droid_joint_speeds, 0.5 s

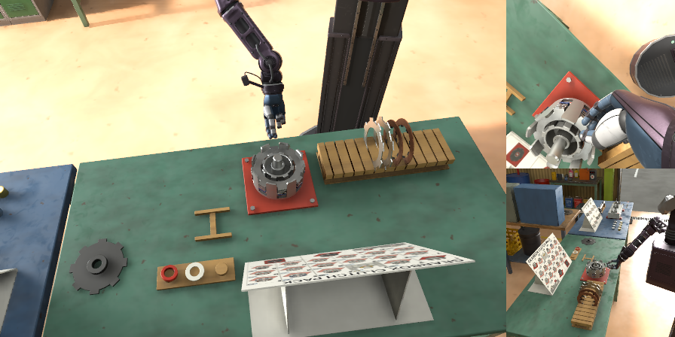R joints 80 65 -126 114 14 -34 -101, 477 -249 112, 92 29 -28, -26 -11 -96, 5, tips 12 30 104, 19 48 105, 5 48 104, -9 36 47, -18 35 43. Torso joints 802. Base. Camera 1153 -117 912, -56 -17 -81, -20 98 -6

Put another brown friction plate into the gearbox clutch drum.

[0.28, 0.06, 0.04, 0.13, 0.88, -0.25, -0.67, 0.93, 0.000, 0.000, 0.000, 0.002, 0.004, 0.000, 0.000, 0.003, 0.002, 0.001, -0.003, 0.013, -0.001, -0.002, 0.010, 0.002, 0.000, 0.000, 0.000]
